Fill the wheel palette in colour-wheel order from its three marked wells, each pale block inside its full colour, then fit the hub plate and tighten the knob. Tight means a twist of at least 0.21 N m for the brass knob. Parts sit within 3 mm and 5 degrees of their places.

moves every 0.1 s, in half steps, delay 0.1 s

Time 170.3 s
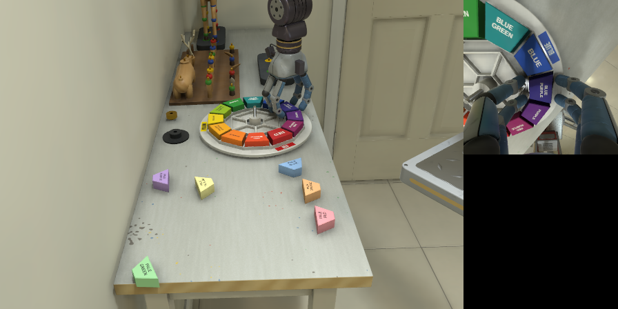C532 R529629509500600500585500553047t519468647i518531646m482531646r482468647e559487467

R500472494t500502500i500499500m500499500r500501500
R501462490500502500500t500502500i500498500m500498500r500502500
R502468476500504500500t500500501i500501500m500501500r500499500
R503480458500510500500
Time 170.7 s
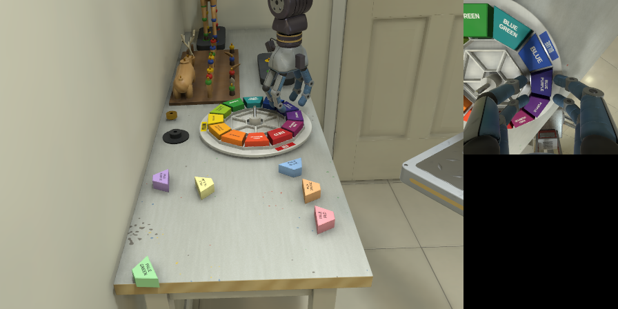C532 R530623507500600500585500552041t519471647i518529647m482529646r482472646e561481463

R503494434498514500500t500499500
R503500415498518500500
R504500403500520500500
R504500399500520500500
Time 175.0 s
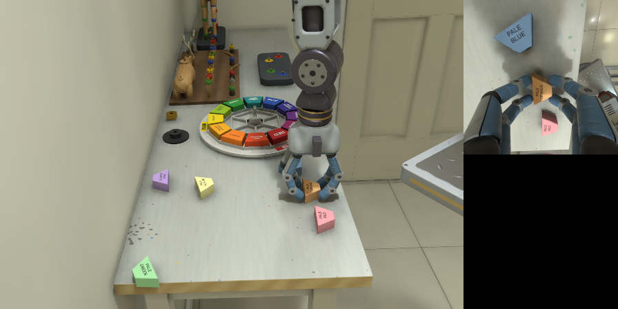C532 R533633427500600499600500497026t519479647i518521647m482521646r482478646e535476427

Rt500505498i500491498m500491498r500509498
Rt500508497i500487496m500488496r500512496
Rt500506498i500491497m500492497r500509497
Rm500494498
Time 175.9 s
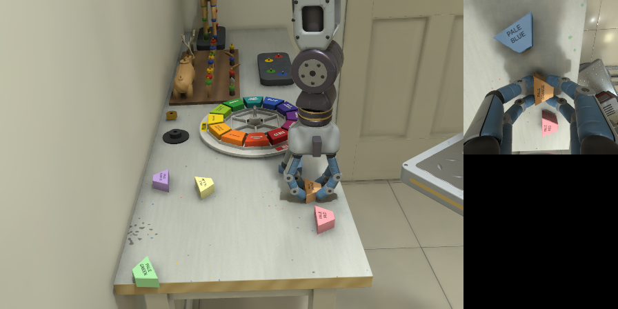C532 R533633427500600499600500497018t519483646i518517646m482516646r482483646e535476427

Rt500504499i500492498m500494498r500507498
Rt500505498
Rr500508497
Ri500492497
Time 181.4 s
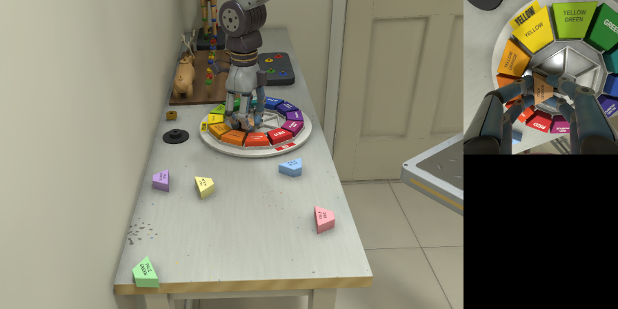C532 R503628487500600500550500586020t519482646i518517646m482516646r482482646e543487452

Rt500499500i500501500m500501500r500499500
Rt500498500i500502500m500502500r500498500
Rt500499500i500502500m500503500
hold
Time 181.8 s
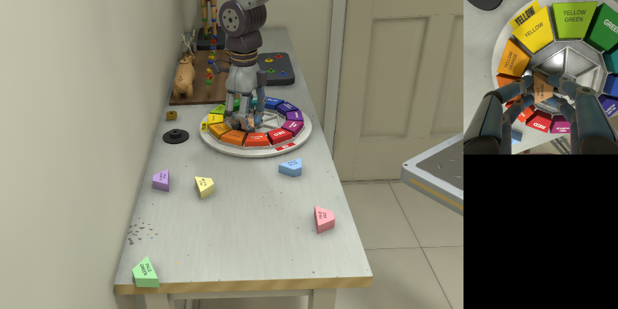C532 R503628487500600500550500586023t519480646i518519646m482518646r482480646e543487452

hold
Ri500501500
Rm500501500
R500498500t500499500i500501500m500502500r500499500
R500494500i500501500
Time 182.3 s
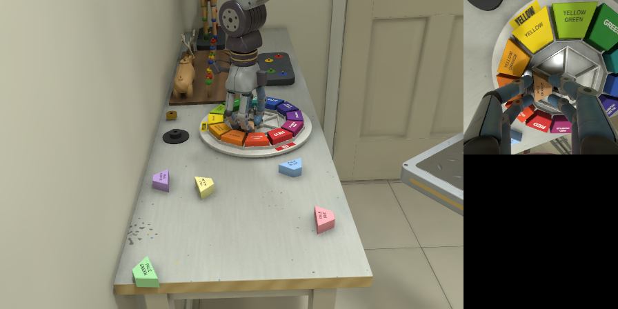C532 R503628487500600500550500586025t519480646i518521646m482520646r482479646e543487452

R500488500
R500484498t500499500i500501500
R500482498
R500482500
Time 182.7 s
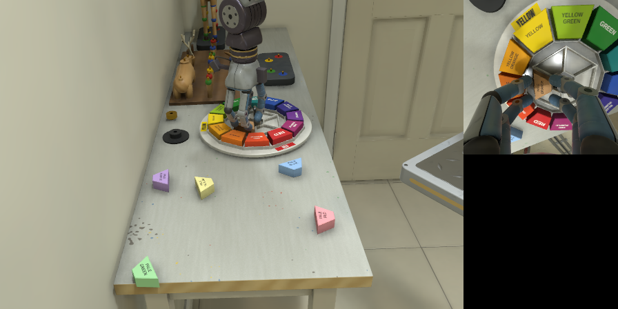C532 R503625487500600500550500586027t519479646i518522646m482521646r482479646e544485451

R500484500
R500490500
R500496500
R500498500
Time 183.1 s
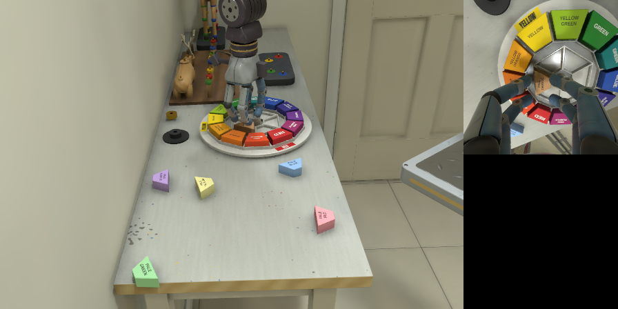C532 R503622487500600500550500586028t519478646i518522646m482521646r482479646e545483451

hold
hold
hold
R500490500t500496500i500504500m500505500r500495500
R500480498t500492500i500508500m500508500r500492500
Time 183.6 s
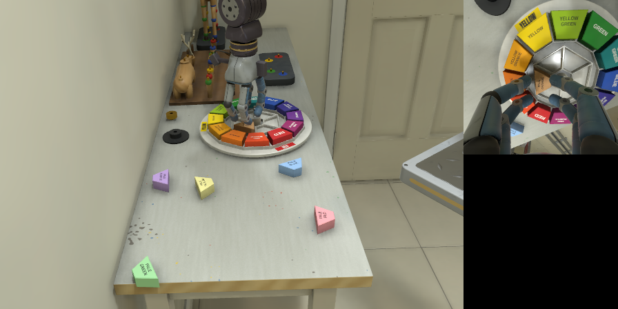C532 R503622487500600500550500586028t519478646i518522646m482522646r482478646e545483450

R497474490t500489500i500511500m500511500r500489500
R492476479500504500500t500489500i500511500m500511500r500489500
R486484457500508500500t500489500i500511500m500512500r500488500
R481494435500510500500t500489500i500512500m500512500r500488500
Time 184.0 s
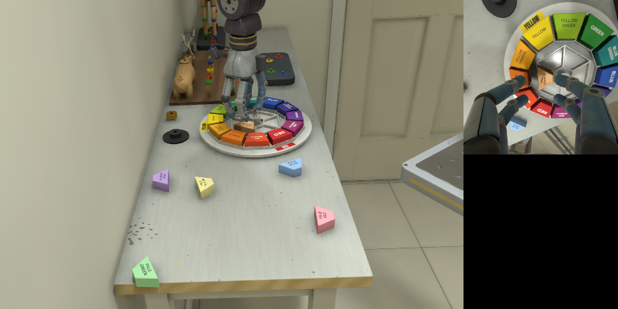C532 R502617484500600500552500586052t519465646i518534647m482533646r482467646e545478447

R471502416500512500500t500489500i500512500m500512500r500488500
R466502404500514500500t500489500i500512500m500512500r500488500
R466502398500516500500t500489500i500512500m500512500r500488500
R466502398500516500500t500489500i500512500m500511500r500488500
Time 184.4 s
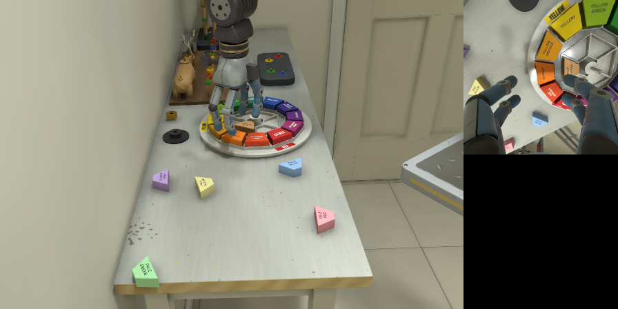C532 R496617466500600500559500580080t519451646i518548647m482548646r482452647e540476436

R466502398500516500500m500508500
R464500399498516500500
R466500398498516500500
R468500400500516500500
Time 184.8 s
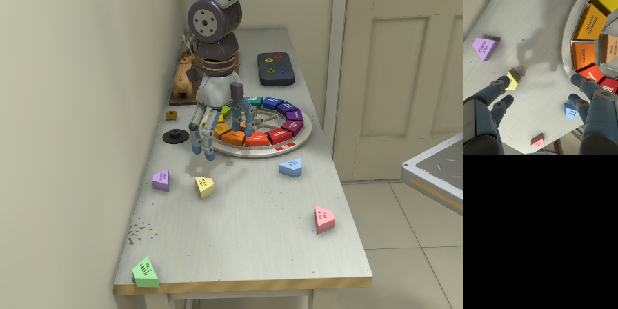C532 R489617445500600500569500573099t519443646i518558647m482557647r482442647e534475423

R468500400500516500500
R464500401500514500500
R464500401498514500500
R466498400498516500500
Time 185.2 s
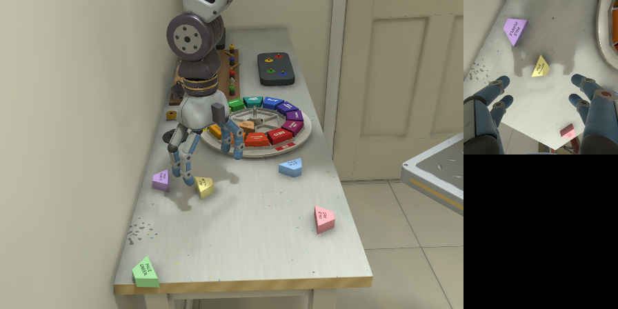C532 R482617424500600501576499565099t519442646i518558647m482558647r482442647e530475410

R466498402500516502500
R464498399500516502500
R466498398498516500500
R466500400498516500500
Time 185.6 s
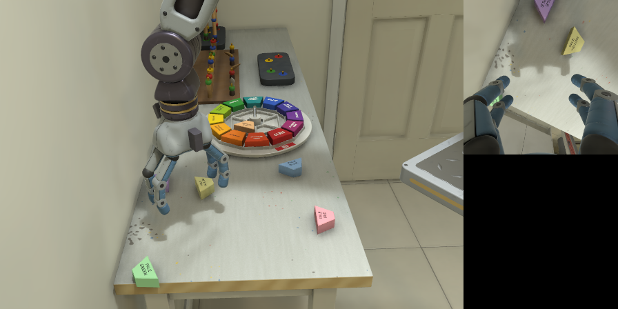C532 R474617403500600501583500555099t519442646i518558647m482558646r482442647e527476397

R468504408500514500500
R471508416500512500500
R477516438500510500500
R484526457498506500500
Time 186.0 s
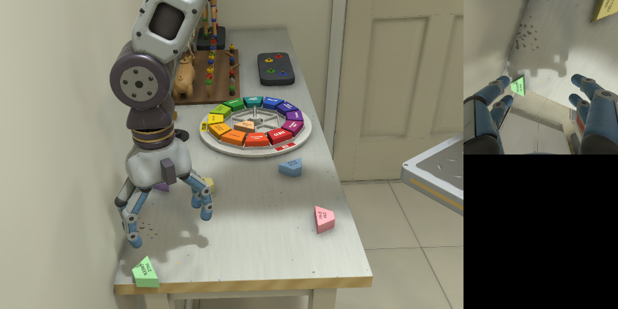C532 R468618385500600501588500547099t519442646i518558647m482558646r482442647e524480386

R492536479
R497538490
R500532498
R500520500
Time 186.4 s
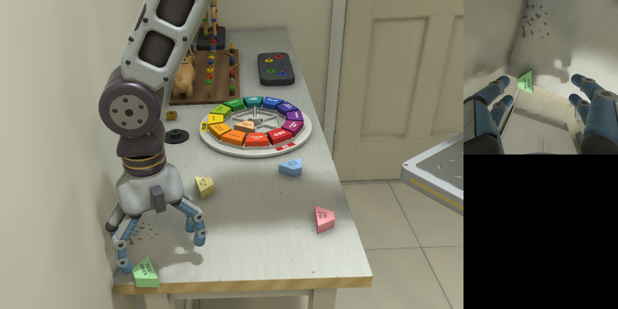C532 R467625380500600500589500545099t519442646i518558647m482558646r482442647e521486384

hold
R500502500
hold
hold
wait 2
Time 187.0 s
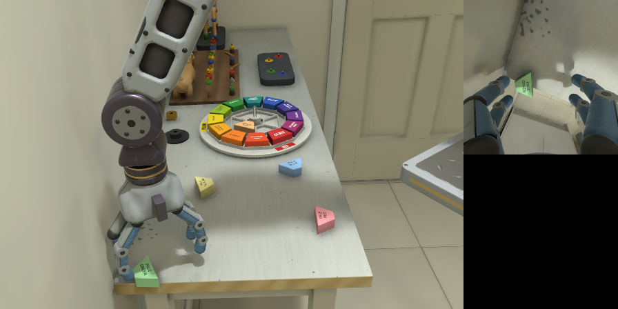C532 R467627380500600500589500545099t519442646i518558647m482558646r482442647e521486384

hold
R500504498500502500500
R500508498
R500514498
R498516498
R498518498500502500500
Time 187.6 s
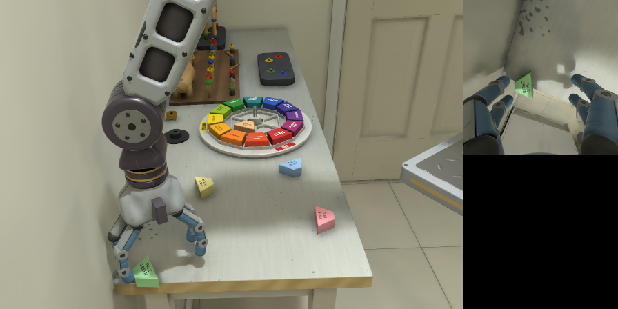C532 R467629380500600500589500545099t519442646i518558647m482558646r482442647e520488384

R500518498
R500514500
R498508500
R500504500
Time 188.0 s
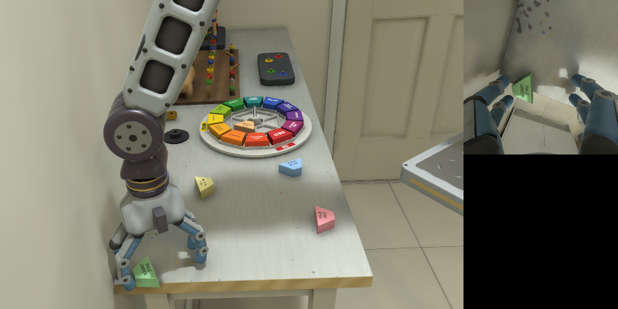C532 R466632380500600500590500544099t519442646i518558647m482558646r482442647e518491384

hold
R502502500
hold
hold
hold
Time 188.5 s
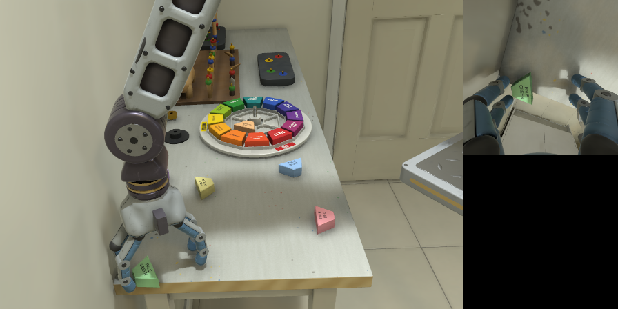C532 R467632380500600500590500544099t519442646i518558647m482558646r482442647e518491384

Rt500507500i500497500m500496500r500503500
Rt500510500i500494500m500493500r500507500
Rt500512500i500491500m500490500r500510500
Ri500489500m500489500r500511500
Ri500489500m500488500r500511500
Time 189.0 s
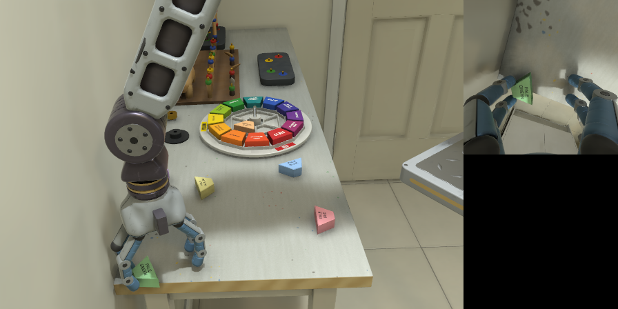C532 R466632380500600500590500544079t519454646i518549647m482548646r482452647e518491384

Rt500503500i500488500m500488500r500512500
Rt500504500i500488500m500488500r500512500
Rt500506500i500488500m500489500r500512500
Rt500508500i500489500m500489500r500512500
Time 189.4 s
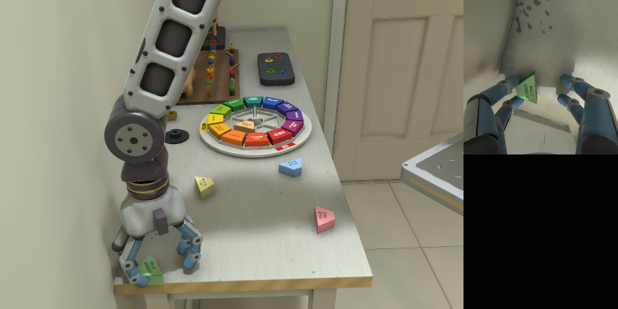C532 R466632380500600500590500544060t519459646i518535647m482534647r482465647e518491384

Rt500509500i500489500m500488500r500512500
Rt500510500i500488500m500488500r500512500
Rt500511500i500488500m500489500r500512500
Rt500511500i500494500m500495500r500505500
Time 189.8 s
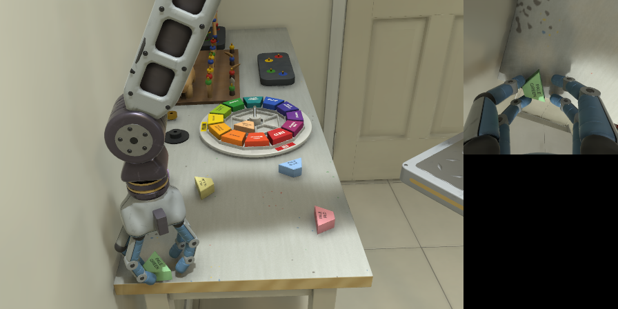C532 R466632380500600500590500544034t519471646i518521647m482520647r482479647e518491384

R498500500t500511500i500495500m500496500r500505500
Rt499500500i500497499m500497499r500503499
R500502500t500501498i500492497m500492497r500508497
Ri500491497m500491497r500508497
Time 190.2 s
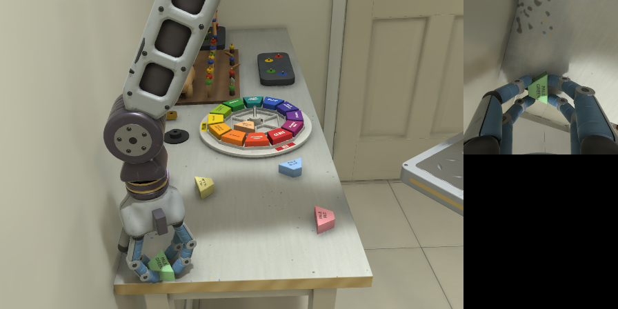C532 R466633380500600500590500544024t518477646i518517646m482517646r482483646e518491384

Rt500504498
Ri500495498
Rm500494498
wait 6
R500494500
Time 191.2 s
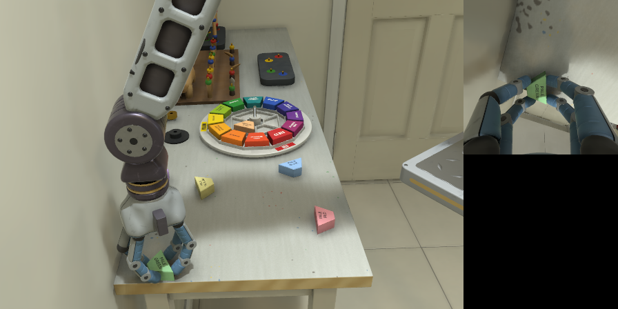C532 R466633380500600500590500544022t519477645i518515646m482516646r482483646e518491384

R500486500
R498470500
R498458502
R501446508500498500500
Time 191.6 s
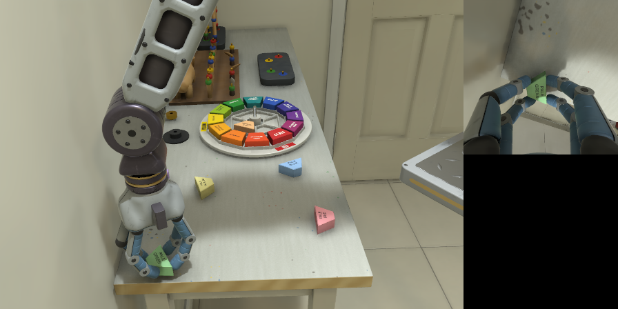C532 R466627380500600500590500544022t519477645i518515646m482516646r482484646e520487384

R505446518500494500500
R511452537500486500500
R515466557500478500500
R521482581500472500500
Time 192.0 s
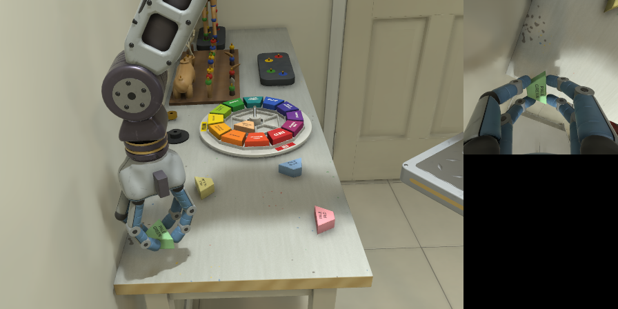C532 R468618387499600500585501552022t519477645i518515646m482516646r482484646e525479389

R526492594500466498500
R528498602500464498500
R526500600500464500500m500493498r500508497
R528500600502462500500t500503500i500496499m500494498
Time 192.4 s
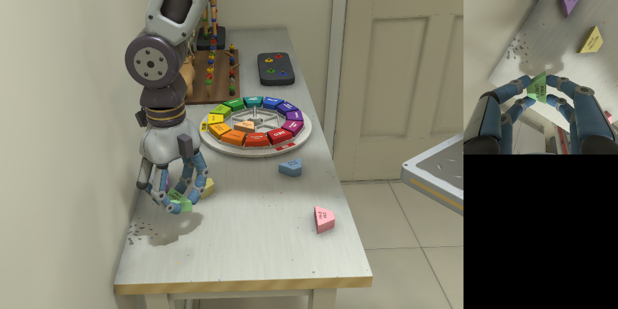C532 R473617407500600499570501571022t519477645i518515646m482516646r482484646e527477401

R530500600502462500500
R532500600500462500500t500504499m500493497
R532500600500464500500i500495498
R530500600500464500500t500503499m500494498
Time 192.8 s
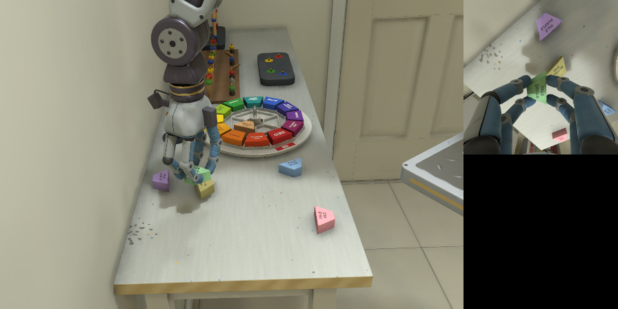C532 R480617428500600499548501588022t519478646i518515646m482516646r482484646e531476414

R528500600500462500500
R528500600500462500500
R530500600500462500500t499504499i500494498m500493497r500509497
R532500602502464500500t499503499i500495499m500494498r500507498
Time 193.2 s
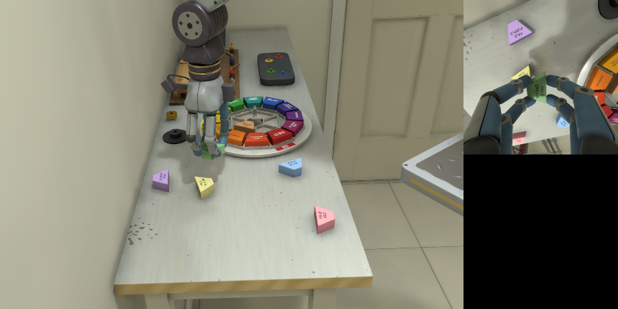C532 R486617449500600499523501597021t519478646i518515646m482516646r482484646e535476427

R532498602502464500500t499504499i500494498m500493497r500508497
R530498602500462500500t500503499i500495499m500494498r500507498
R530502602500462498500i500495498m500493498
R528502602500464498500t500504499i500493498m500492498r500509497
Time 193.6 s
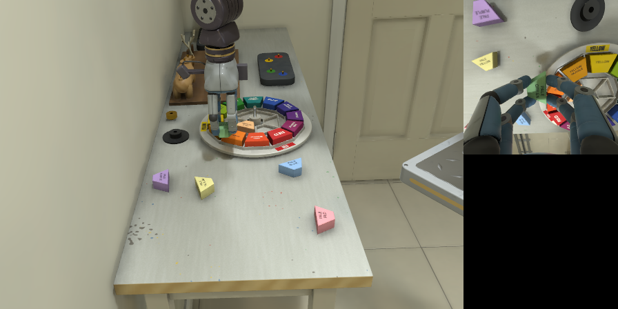C532 R492617470501600499496501600022t519478646i518515646m482516646r482484646e540479439

R526500600502464500500t500503499i500495498m500493498r500508497
R526500600502462500500m500494498r500507497
R528498598500462500500r500507498
R528500596500466500500t499504499i500494498m500492497r500508497
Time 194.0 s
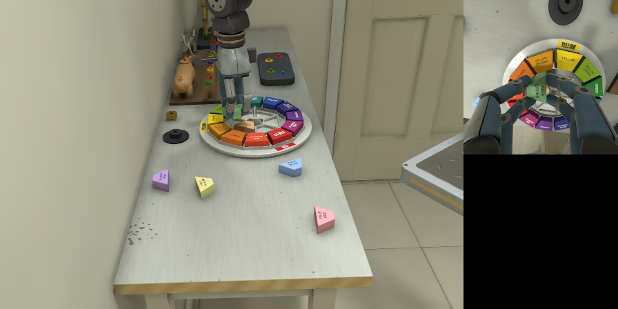C532 R498617491501600499470501595021t519478645i518515646m482516646r482484646e545483451

R525502588500470500500t499503500i500495499m500494498r500507498
R520512569502476500500
R514524547502482500500t500503499
R508534525i500495498m500493498
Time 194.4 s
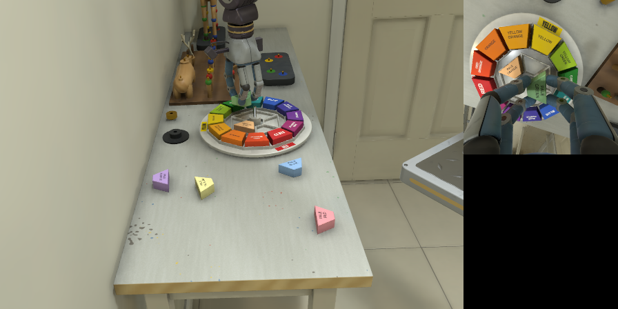C532 R502619506501600500453501588022t519478646i518515646m482516646r482484646e548489459

R505540512500496500500
R502530502
R500518500
R498508500
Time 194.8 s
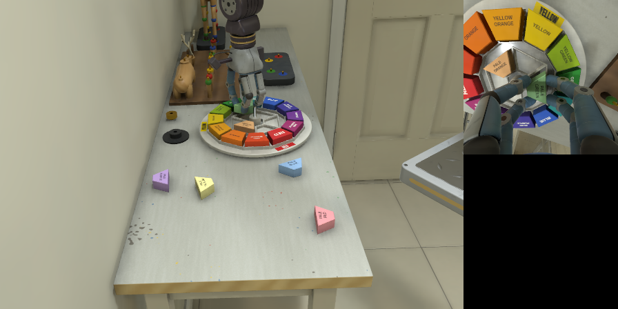C532 R503625508501600499451501587021t519478646i518515646m482516646r482484646e547494461

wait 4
R500500500
hold
hold
R500502500
R500502500500498500500
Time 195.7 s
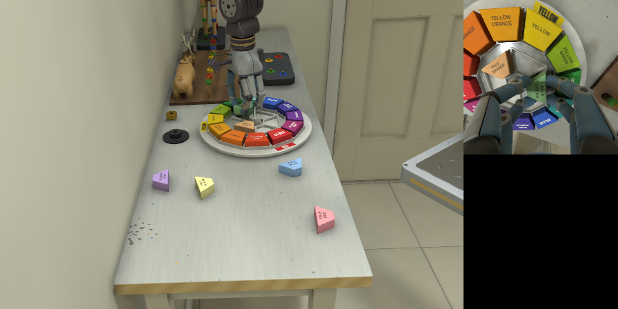C532 R503626508501600500451501587021t519478646i518515646m482516646r482484646e547494461

R500504500
R500506500
R500508500
hold
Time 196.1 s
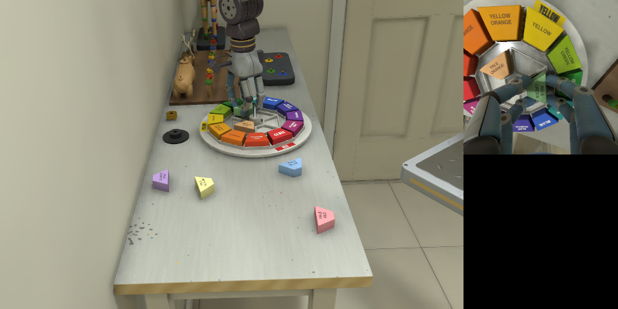C532 R503627508501600500451501587021t519478646i518515646m482516646r482484646e546495461

hold
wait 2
Rt500494500i500502499m500502499r500498499
hold
Rt500494500r500498500
